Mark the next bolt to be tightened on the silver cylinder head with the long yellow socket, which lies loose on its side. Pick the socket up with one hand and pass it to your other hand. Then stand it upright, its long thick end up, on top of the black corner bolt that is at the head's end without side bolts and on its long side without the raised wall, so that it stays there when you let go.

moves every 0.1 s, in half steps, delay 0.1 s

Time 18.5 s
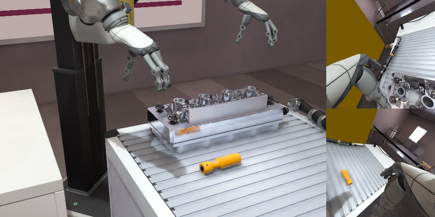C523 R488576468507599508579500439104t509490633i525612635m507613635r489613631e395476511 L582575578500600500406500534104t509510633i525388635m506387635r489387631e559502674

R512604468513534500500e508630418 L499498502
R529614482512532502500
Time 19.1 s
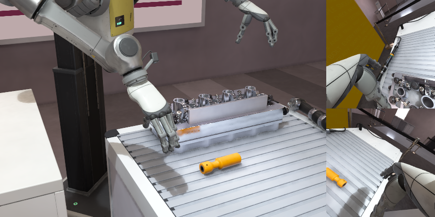C523 R500612464508598520556512418104t509490633i525612635m506613635r489613631e400514490 L582575578500600500406500534104t509510633i525388635m506387635r489387631e559502674

R595590556496514511500e619606471
R603572565491510508500e625594486
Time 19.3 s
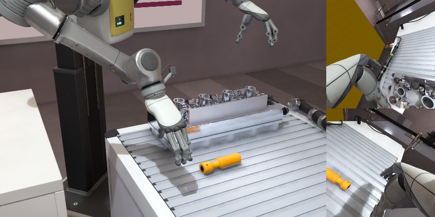C523 R509623468504598520550515415104t509490633i525612635m506613635r489613631e410526486 L582575578500600500406500534104t509510633i525388635m506387635r489387631e559502674

R602558569489506507500e627580497
R596540567485502506500e624562507
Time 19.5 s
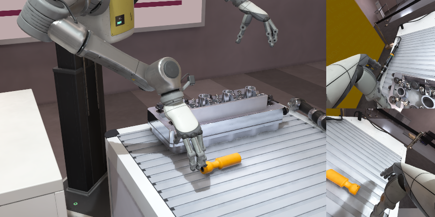C523 R520630475502598517547514413104t509490633i525612635m506613635r489613631e422535484 L582575578500600500406500534104t509510633i525388635m506387635r489387631e559502674

R589526563484502503500e615550514
R578514559485500501500e603536519
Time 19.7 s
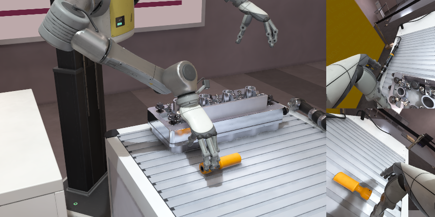C523 R530634481500599512546511412104t509490633i525612635m506613635r489613631e435541484 L582575578500600500406500534104t509510633i525388635m506387635r489387631e559502674

R564506550485500501500
R550500540487500500500e573522520
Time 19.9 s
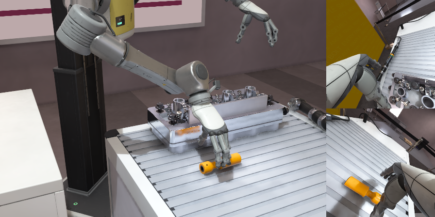C523 R538636487499600507546507411104t509490633i525612635m506613635r489613631e445544486 L582575578500600500406500534104t509510633i525388635m506387635r489387631e559502674

R536500531490498499500
R521498519
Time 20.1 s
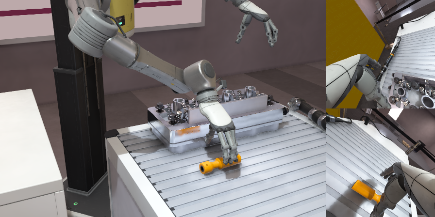C523 R544636490499600503546503411104t509490633i525612635m506613635r489613631e452546488 L582575578500600500406500534104t509510633i525388635m506387635r489387631e559502674

hold
hold
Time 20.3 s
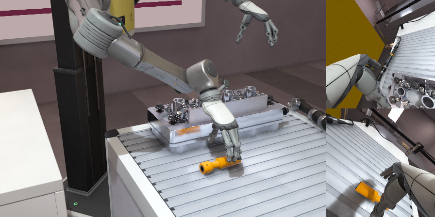C523 R545636492500600501546501411104t509490633i525612635m506613635r489613631e455547489 L582575578500600500406500534104t509510633i525388635m506387635r489387631e558502674

hold
hold
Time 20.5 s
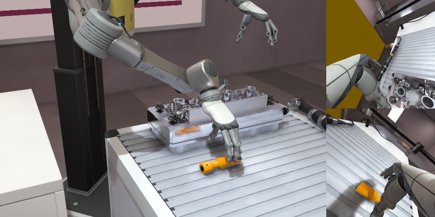C523 R545636492500600501546501411104t509490633i525612635m506613635r489613631e455547489 L582575578500600500406500534104t509510633i525388635m506387635r489387631e558502674

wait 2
R499498504
R498496506
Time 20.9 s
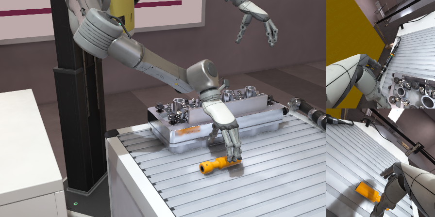C523 R545636492500600501546501411104t509490633i525612635m506613635r489613631e455547489 L582575578500600500406500534104t509510633i525388635m506387635r489387631e558502674

hold
hold
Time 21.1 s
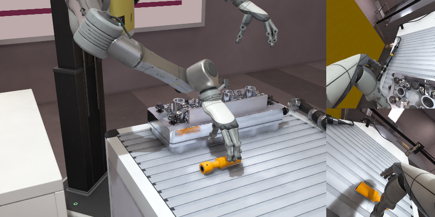C523 R545636492500600501546501411104t509490633i525612635m506613635r489613631e455547489 L582575578500600500406500534104t509510633i525388635m506387635r489387631e558502674

hold
R497502503t500503501i500497501m500497500r500497500
R497506503t501506501i500494501m500493500r500493500
